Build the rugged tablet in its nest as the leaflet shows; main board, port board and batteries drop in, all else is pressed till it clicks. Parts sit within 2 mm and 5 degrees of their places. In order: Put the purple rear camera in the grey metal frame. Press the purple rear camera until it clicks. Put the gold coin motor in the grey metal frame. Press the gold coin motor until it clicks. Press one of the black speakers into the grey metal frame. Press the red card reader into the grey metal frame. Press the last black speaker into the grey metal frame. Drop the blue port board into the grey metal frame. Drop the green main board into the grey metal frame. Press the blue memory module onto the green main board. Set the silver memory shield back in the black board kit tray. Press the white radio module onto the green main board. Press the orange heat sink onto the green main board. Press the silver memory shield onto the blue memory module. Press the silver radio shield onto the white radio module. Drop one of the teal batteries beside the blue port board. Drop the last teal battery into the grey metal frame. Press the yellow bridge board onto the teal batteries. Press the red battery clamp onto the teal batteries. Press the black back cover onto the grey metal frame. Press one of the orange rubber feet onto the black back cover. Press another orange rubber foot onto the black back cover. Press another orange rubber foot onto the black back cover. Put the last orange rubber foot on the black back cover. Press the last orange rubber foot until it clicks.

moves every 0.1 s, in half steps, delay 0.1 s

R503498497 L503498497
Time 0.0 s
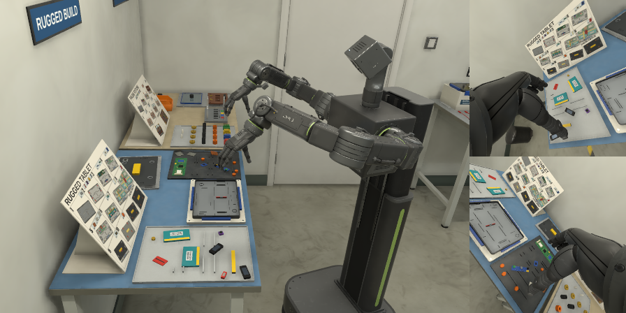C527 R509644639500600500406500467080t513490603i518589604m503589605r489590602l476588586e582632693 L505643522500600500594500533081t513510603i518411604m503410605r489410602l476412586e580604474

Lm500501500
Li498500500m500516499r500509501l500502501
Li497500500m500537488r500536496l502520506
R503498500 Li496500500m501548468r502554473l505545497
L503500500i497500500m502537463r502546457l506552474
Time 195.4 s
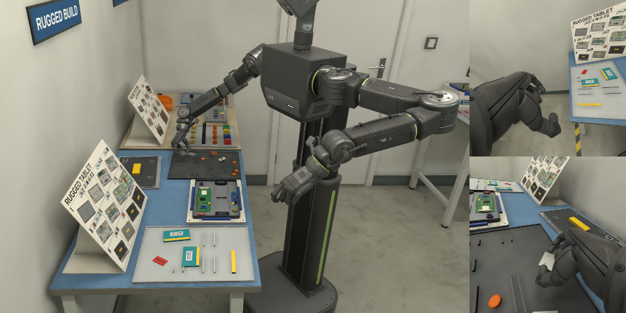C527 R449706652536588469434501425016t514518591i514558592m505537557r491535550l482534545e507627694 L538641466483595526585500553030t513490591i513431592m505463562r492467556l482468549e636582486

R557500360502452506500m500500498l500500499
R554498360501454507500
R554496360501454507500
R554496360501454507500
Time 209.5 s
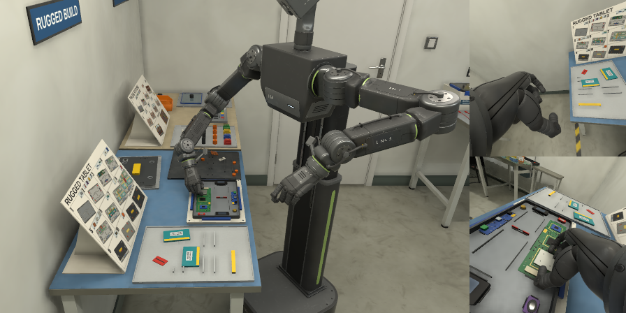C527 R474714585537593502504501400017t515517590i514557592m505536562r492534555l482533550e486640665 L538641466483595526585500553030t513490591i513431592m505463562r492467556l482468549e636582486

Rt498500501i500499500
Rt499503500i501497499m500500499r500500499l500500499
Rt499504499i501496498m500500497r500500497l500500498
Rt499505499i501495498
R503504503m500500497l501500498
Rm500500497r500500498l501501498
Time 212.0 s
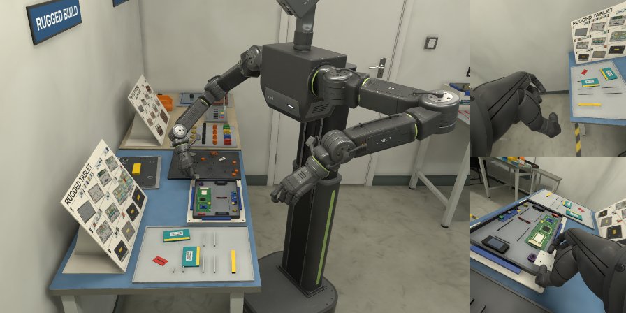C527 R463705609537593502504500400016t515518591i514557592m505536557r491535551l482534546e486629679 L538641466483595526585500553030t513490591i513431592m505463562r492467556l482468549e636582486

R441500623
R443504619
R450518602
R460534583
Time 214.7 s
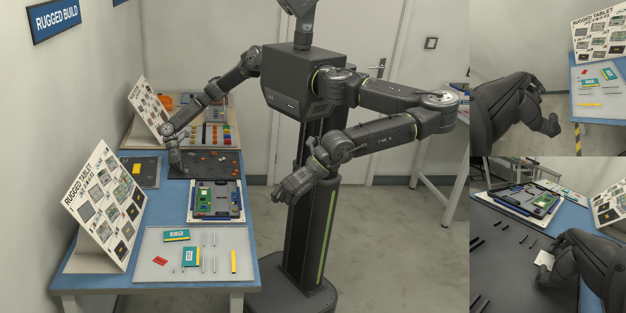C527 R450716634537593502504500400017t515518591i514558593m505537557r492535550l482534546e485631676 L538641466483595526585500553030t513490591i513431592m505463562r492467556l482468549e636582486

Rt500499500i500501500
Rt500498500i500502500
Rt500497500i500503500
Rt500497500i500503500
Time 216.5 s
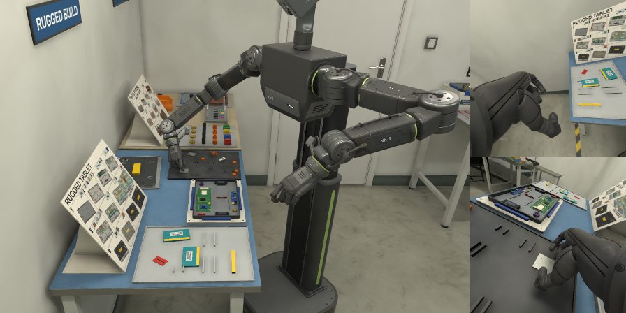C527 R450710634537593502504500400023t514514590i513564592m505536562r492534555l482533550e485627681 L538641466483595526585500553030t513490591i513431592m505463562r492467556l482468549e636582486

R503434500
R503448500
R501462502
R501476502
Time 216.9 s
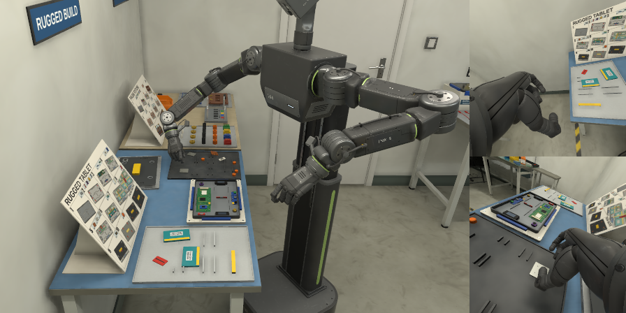C527 R450700633537593502504501400023t514514590i513564592m505536562r492534555l482533550e485621685 L538641466483595526585500553030t513490591i513431592m505463562r492467556l482468549e636582486

hold
hold
hold
hold
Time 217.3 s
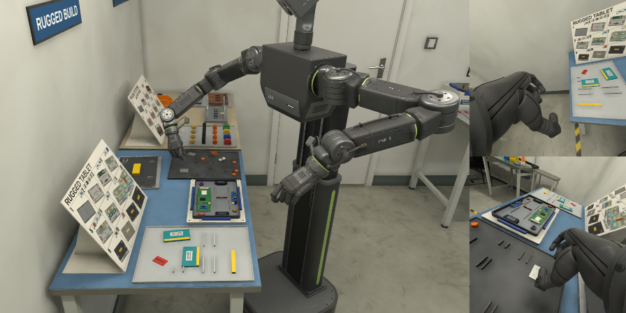C527 R450698634537593502504500400023t514514590i513564592m505536562r492534555l482533550e485620686 L538641466483595526585500553030t513490591i513431592m505463562r492467556l482468549e636582486

R501498502e494494500
R501488502e494484500 L503488500e500490500
R501472502e496468501 L501472502e500474500
R501452502e498454501 L501452502e501458502
R504438502e500442503 L503438503e501446502
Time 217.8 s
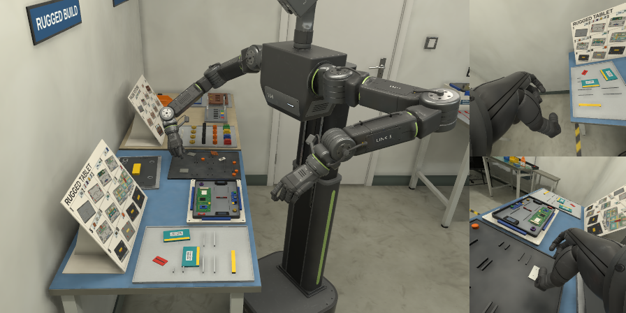C527 R450695634537593502504500400023t514514590i513564592m505536562r492534555l482533550e485616686 L538637466483595526585500553030t513490591i513431592m505463562r492467556l482468549e636580486

R503430500e500434503 L504430502e501440502
R503434500e500436500 L503434500e500438500
R501446502e499446496 L501446502e497438497
Re500464494 L501466502
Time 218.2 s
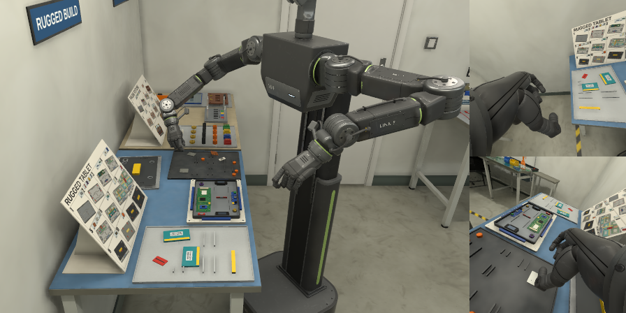C527 R450685634537593502504500400023t514514590i513564592m505536562r492534555l482533550e485606686 L538627466483595526585500553030t513490591i513431592m505463562r492467556l482468549e636570486

hold
hold
hold
hold
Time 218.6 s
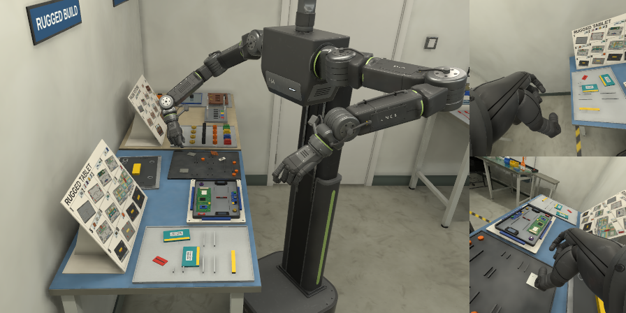C527 R450683634537593502504500400023t514514590i513564592m505536562r492534555l482533550e485604686 L538625466483595526585500553030t513490591i513431592m505463562r492467556l482468549e636567486

hold
R505500503500504500500t500502500i501497500
R510502505500512500500t500504500i501496500
R516504510501522502500t500504500
R523508512501534502500t500502500i500498499
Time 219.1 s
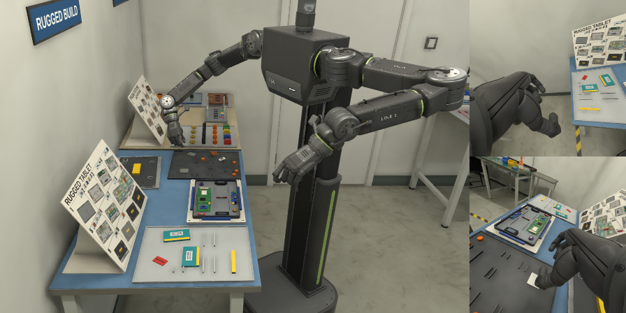C527 R451683634537593500500500400019t514517590i514561592m505536562r492534555l482533550e486603687 L538625466483595526585500553030t513490591i513431592m505463562r492467556l482468549e636567486

R531512521501548502500t500499500i500499500
R536516524501560502500i500498500
R542518528503568500500t500501499i501496499m500500499r500500499l500500499
R544518528504572502500t499500500i500499500m500500501r500500501l501500500
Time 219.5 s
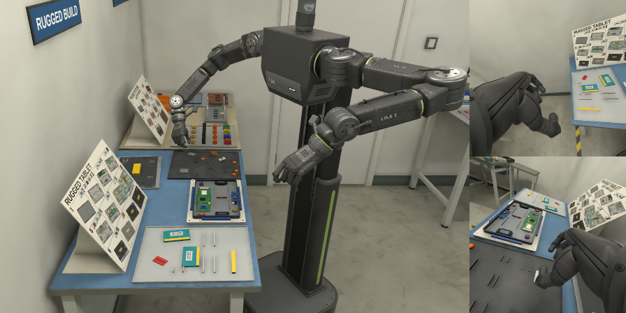C527 R456686637535593491472501404018t514517590i514559591m505536562r492534555l482533550e490596694 L538625466483595526585500553030t513490591i513431592m505463562r492467556l482468549e636567486

R546520527504572502500t500504499i500498499m500500499r500500499l500500499
R547522528504574502500t500501501i499502501m500500501r500500501l500500501e542470535
R547522528503574500500e558488535
R549522530504574499500e574502535
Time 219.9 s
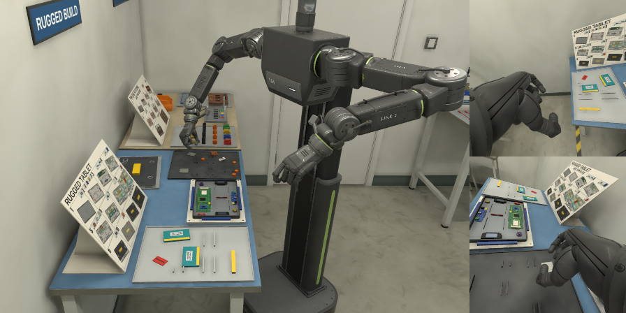C527 R462689640529593480438503422016t514519590i514559591m505536562r492534555l482533550e496590700 L538625466483595526585500553030t513490591i513431592m505463562r492467556l482468549e636567486

R548522532504574499500
R548520532504574499500
R547520531504572499500e564508520
R547520528504572499500e560510515
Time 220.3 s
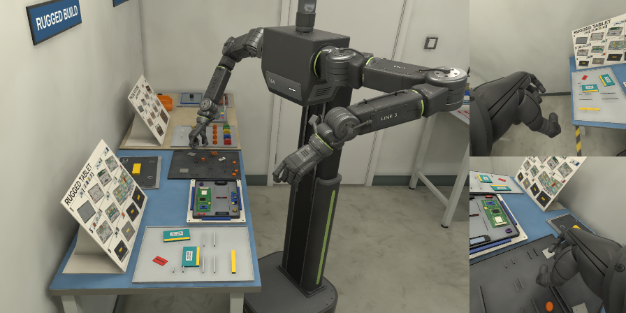C527 R469692645521594472413505451016t514519591i514559592m505536563r492534556l482533550e507591704 L538625466483595526585500553030t513490591i513431592m505463562r492467556l482468549e636567486

R547522528504572499500e553514510
R548522525504574499500e548516507 L500500500
R549522527504574499500e551522504
R548520525503574497500e561528501
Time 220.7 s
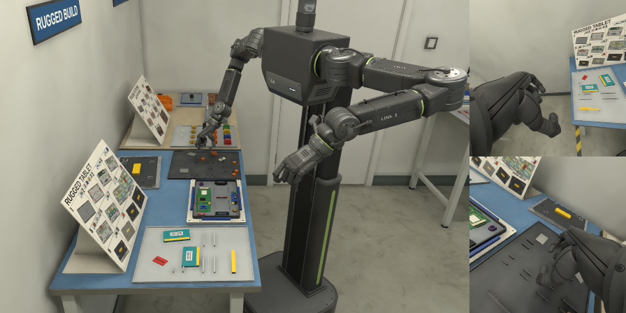C527 R476696648510594468401506488016t514519591i514559592m505536563r492534556l482533550e515594705 L538625466483595526585500553030t513490591i513431592m505463562r492467556l482468549e636567486

R548520525503572497500
R548522525503572497500
R548524525502572496500
R546524524502574496500
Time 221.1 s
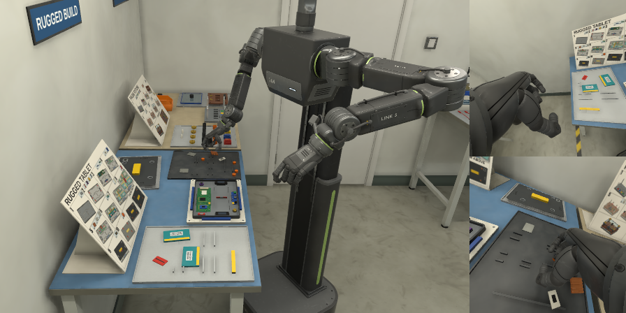C527 R482699652499595468404508526016t514519591i514559592m505536563r492534556l482533550e526599705 L538625466483595526585500553030t513490591i513431592m505463562r492467556l482468549e636567486

R546522524502574496500
R545522522502574496500
R546522521502572496500
R545520519502572496500
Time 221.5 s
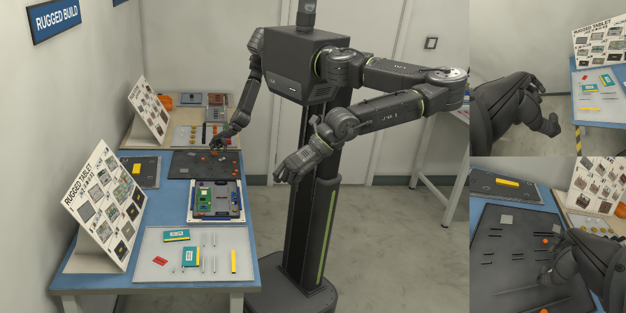C527 R489702656489595471422509561016t514519591i514559592m505536563r492534556l482533550e538606701 L538625466483595526585500553030t513490591i513431592m505463562r492467556l482468549e636567486

R542520519500568497500
R538518517500562497500
R531514515500550497500e558530464
R524510513500538497500e553524466
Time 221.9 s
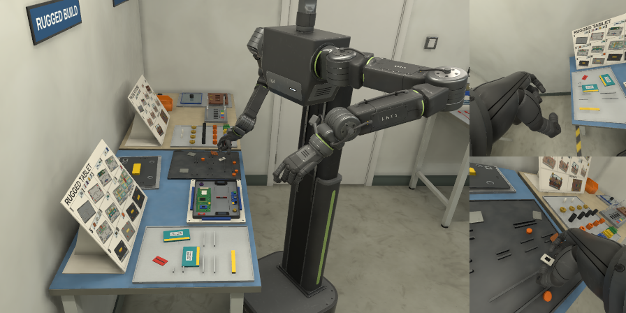C527 R495705659481595476446510584016t514519591i514559592m505536563r492534556l482533550e548612695 L538625466483595526585500553030t513490591i513431592m505463562r492467556l482468549e636567486

R516508510500524497500
R511504507499516498500
R505502503500508500500
hold
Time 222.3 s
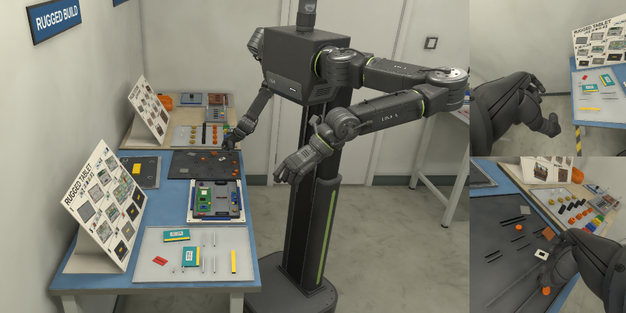C527 R497706660479595478457511589016t514519591i514559592m505536563r492534556l482533550e553614692 L538625466483595526585500553030t513490591i513431592m505463562r492467556l482468549e636567486

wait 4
R498500501
R497500503
hold
hold
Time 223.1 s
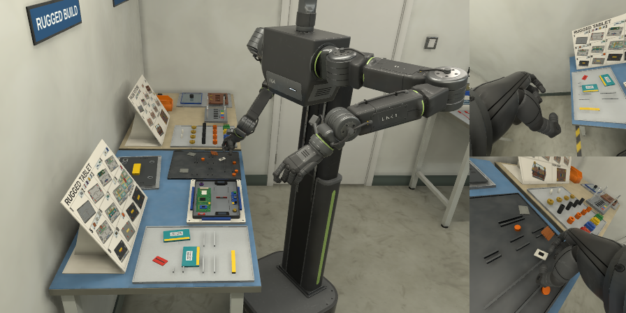C527 R497706660479595478457511590016t514519591i514559592m505536563r492534556l482533550e553614692 L538625466483595526585500553030t513490591i513431592m505463562r492467556l482468549e636567486

hold
R492508506500502500500
R483514511
R476526518500504503500
R470532520498506504500
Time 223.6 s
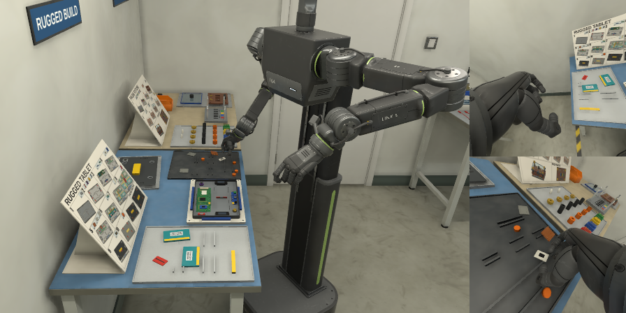C527 R495708662478595479458511590016t514519591i514559592m505536563r492534556l482533550e552615692 L538625466483595526585500553030t513490591i513431592m505463562r492467556l482468549e636567486

R476538518
R485536513
R492530506
R497522503
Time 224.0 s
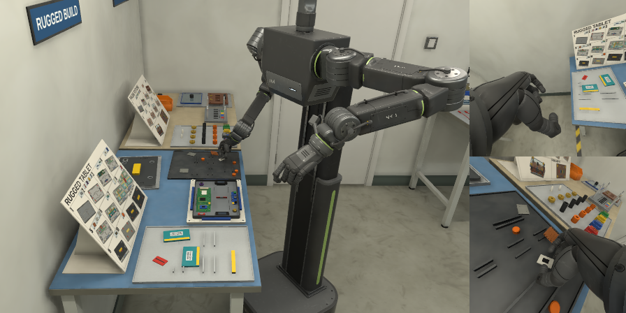C527 R492713664477595478460511591016t514519591i514559592m505536563r492534556l482533550e551618690 L538625466483595526585500553030t513490591i513431592m505463562r492467556l482468549e636567486

hold
R500508500
hold
hold
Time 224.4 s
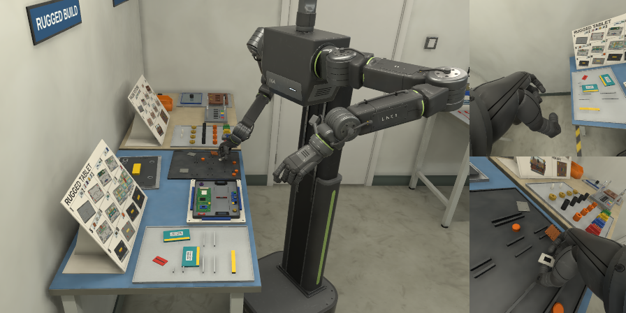C527 R492715664476595478460511591016t514519591i514559592m505536563r492534556l482533550e550619689 L538625466483595526585500553030t513490591i513431592m505463562r492467556l482468549e636567486

hold
R501502502
R501504502t500503500i500497500
Rt501505500i501495500
Ri501495500
Ri501495500
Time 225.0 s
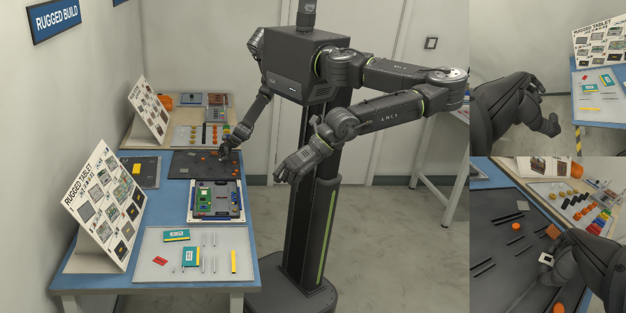C527 R492715664476595478460511591012t514522591i514556592m505536563r492534556l482533550e550620689 L538625466483595526585500553030t513490591i513431592m505463562r492467556l482468549e636567486

Rt500502500i500495500
Rt500502500i500495500
Rt500502500i501495500
Rt500500499i501498499m500500499
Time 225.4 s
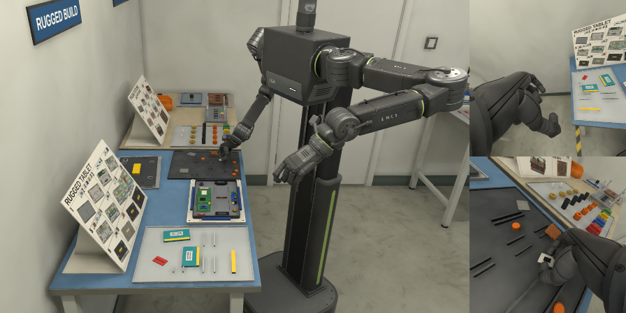C527 R492715664476595478460511591008t515524591i515552592m505536563r492534556l482533550e550620689 L538625466483595526585500553030t513490591i513431592m505463562r492467556l482468549e636567486

R500502500t500503497i501496497m500500497r500500497l501500498
hold
Rt500506498i500495498m500500497
Rt500505499i501494498m500500497r500500498l501500498
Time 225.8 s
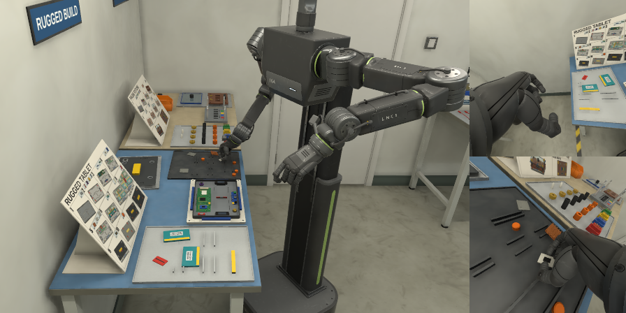C527 R492716664476595478460511591008t515524590i515552592m505537560r492534553l482533549e550620689 L538625466483595526585500553030t513490591i513431592m505463562r492467556l482468549e636567486

Rr500500498
Rm500500497r500500498l500500498
hold
Rt500505498m500500498r500500498l500500498
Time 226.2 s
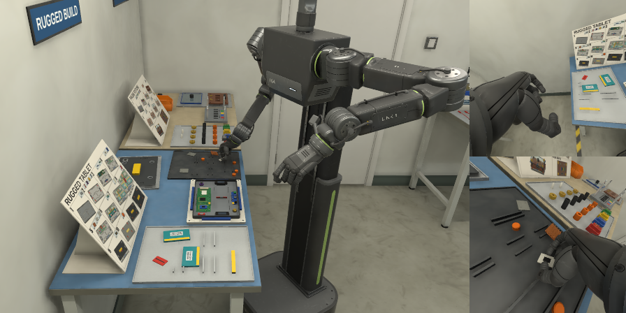C527 R492715664476595478460511591008t515524591i516552592m506537557r492534551l483533547e550620689 L538625466483595526585500553030t513490591i513431592m505463562r492467556l482468549e636567486

hold
hold
R498500501m500501499r500501499l500501499
R498496501
R498490501
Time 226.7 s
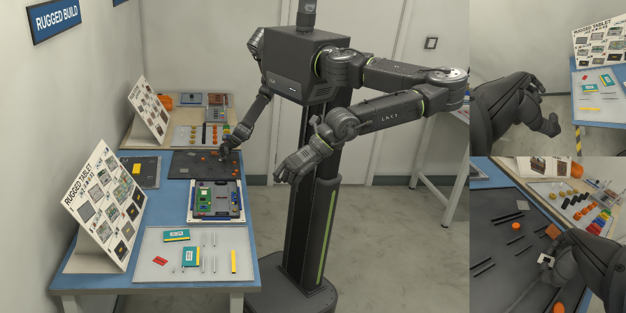C527 R492715664477595478460511591008t515524591i516552592m506537555r492534549l482533544e550620689 L538625466483595526585500553030t513490591i513431592m505463562r492467556l482468549e636567486

R498484501
R499472498r499501499l500501499
R498462491501496502500
R494454474500488503500
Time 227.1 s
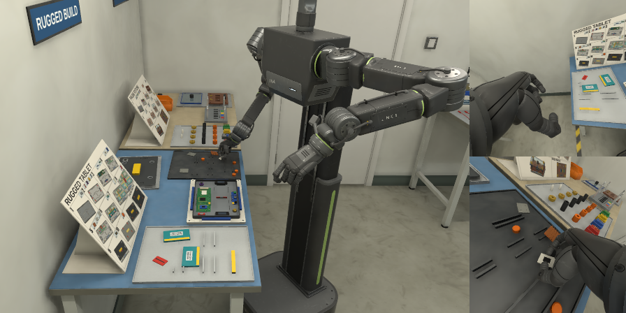C527 R492712663477595478459511591008t514524591i516552592m506538555r491535548l482534544e551618690 L538625466483595526585500553030t513490591i513431592m505463562r492467556l482468549e636567486

R487452451501476504500
R480464417500464506500
R475476393499452508500
R472490374499446508500
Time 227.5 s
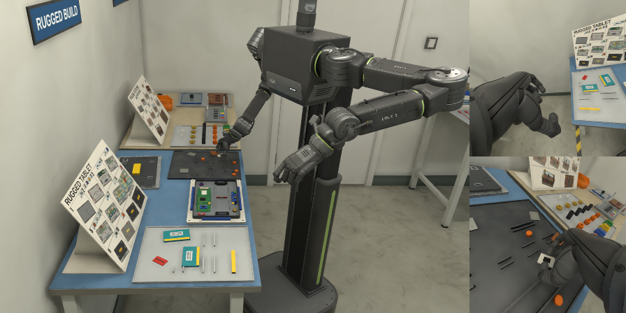C527 R490706653478594475446509583008t514524591i516552592m506538555r491535548l482535544e549617691 L538625466483595526585500553030t513490591i513431592m505463562r492467556l482468549e636567486

R469494367498442510500
R469498367498440510500
R469500367495440510500
R469502370495438510500
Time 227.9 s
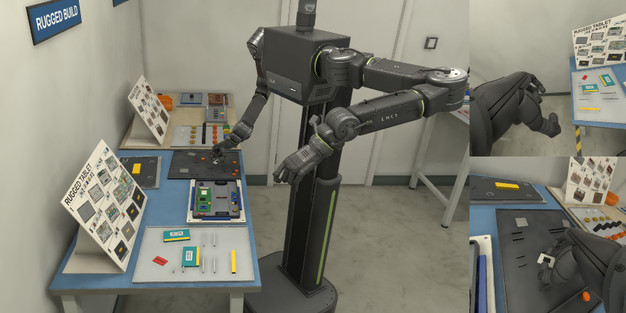C527 R485705632482593469423506563008t514524591i516552592m506538555r491535548l482535544e543624687 L538625466483595526585500553030t513490591i513431592m505463562r492467556l482468549e636567486

R467502368494438508500
R466502367494438508500
R467502365494440508500
R466500364492440506500
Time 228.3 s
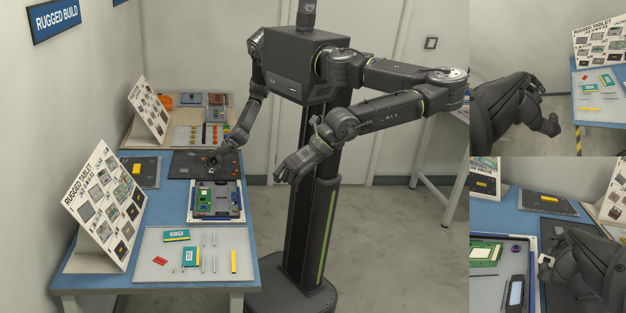C527 R480706612489592462407503535008t514524591i516552592m506538555r491535548l482535544e533630682 L538625466483595526585500553030t513490591i513431592m505463562r492467556l482468549e636567486

R466500367492440506500
R466504377491444505500
R472510393491450505500
R478520422494464502500
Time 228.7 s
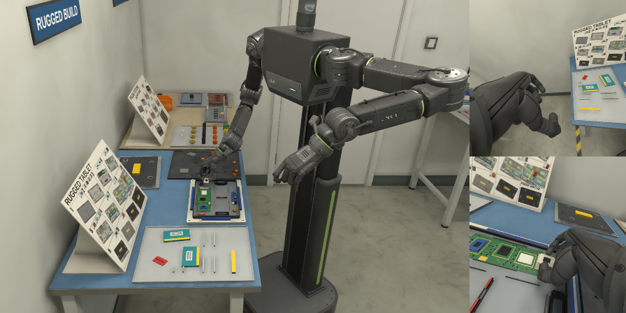C527 R476706592498590456400501506008t514524591i516551592m506538554r491535548l482535544e522635674 L538625466483595526585500553030t513490591i513431592m505463562r492467556l482468549e636567486

R486524449496476501500
R492524475497486500500t501505498
R498518491
hold
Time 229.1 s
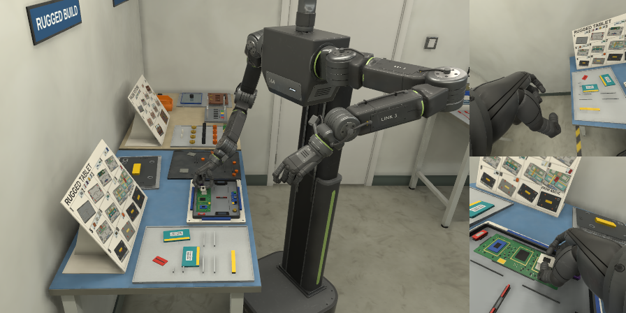C527 R474710585502589455400500496008t515524591i516551592m506538555r491535548l482535544e518637670 L538626466483595526585500553030t513490591i513431592m505463562r492467556l482468549e636567486

hold
hold
hold
R503506503
R505512506
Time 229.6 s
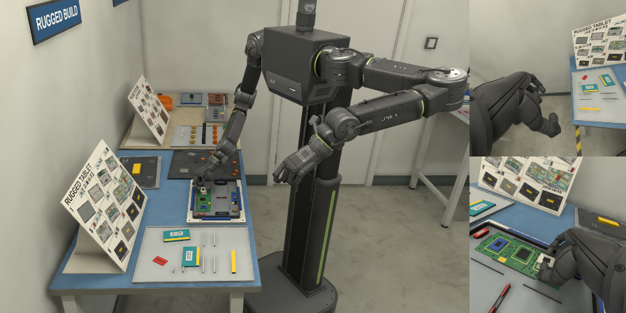C527 R474710585502589455400500495008t515524591i516551592m506538555r491535548l482535544e518637670 L538626466483595526585500553030t513490591i513431592m505463562r492467556l482468549e636567486

R505516506500502500500
R504516505
R503514503
R500510503
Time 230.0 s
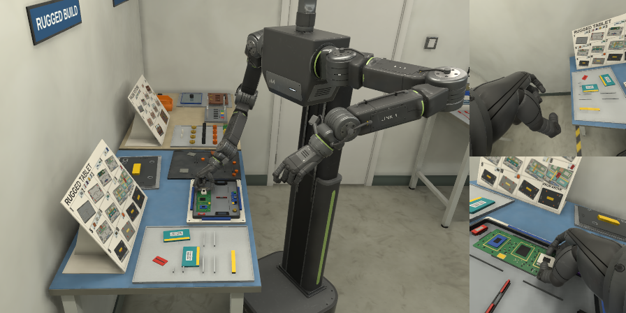C527 R475713586502589455400500496008t515524591i516551592m506538555r491535548l482535544e519637669 L538626466483595526585500553030t513490591i513431592m505463562r492467556l482468549e636567486

R500508503
hold
hold
R501504502
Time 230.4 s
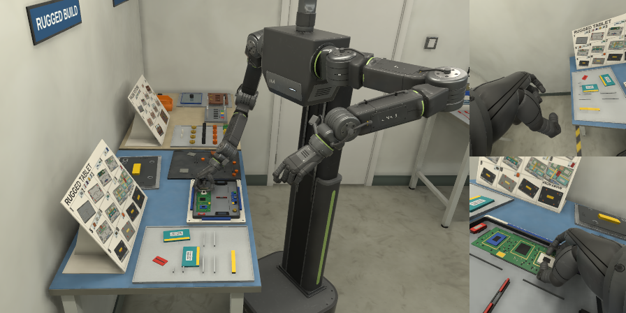C527 R475714586502589454400500496008t515524591i516551592m506538555r491535548l482535544e519638668 L538625466483595526585500553030t513490591i513431592m505463562r492467556l482468549e636567486

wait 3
Rt500502499i500497499
R500502503t500500501i500499500
R500500503t500499500i500501500
Rt500498500i500502500
Rt500497500i500503500
R501500502t500496500i500504500
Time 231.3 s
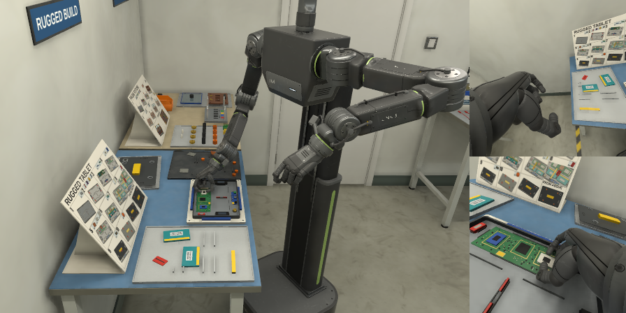C527 R475714586502589455400500496010t516522591i516553592m506538555r491535548l482535544e519638668 L538626466483595526585500553030t513490591i513431592m505463562r492467556l482468549e636567486

Rt499496500i499504500
Rt499497500i499504500
Ri499504500
hold
